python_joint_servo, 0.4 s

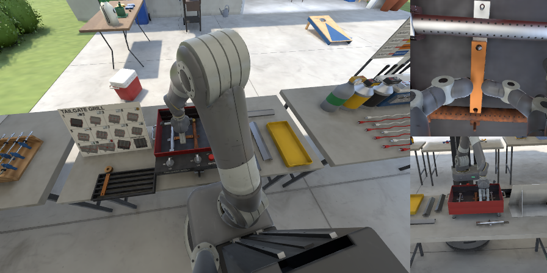R joints -24 22 -7 118 -8 47 9, 501 140 95, 0 0 -100, 99 -13 0, 10, tips 0 -20 159, 30 96 176, 0 14 161, -30 100 174. Torso joints 656. Base. Head -15 55. Camera 10 138 774, 55 -15 -82, -26 -97 0
arm.servo_j([-0.410, 0.379, -0.118, 2.062, -0.144, 0.820, 0.158])
arm.gripper.move(0.010)
arm.move_thumb(0.000, -0.020, 0.159)
arm.move_index(0.030, 0.096, 0.176)
arm.move_middle(0.000, 0.014, 0.161)
arm.move_ring(-0.030, 0.100, 0.174)
torso.move(0.656)
base.move(0.000, 0.000, 0.000)
head.move(-0.263, 0.960)

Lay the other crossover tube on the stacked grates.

arm.servo_j([-0.414, 0.368, -0.119, 2.058, -0.152, 0.837, 0.158])
arm.gripper.move(0.000)
arm.move_thumb(0.000, -0.013, 0.155)
arm.move_index(0.030, 0.095, 0.176)
arm.move_middle(0.000, 0.003, 0.155)
arm.move_ring(-0.030, 0.097, 0.176)
head.move(-0.265, 0.959)
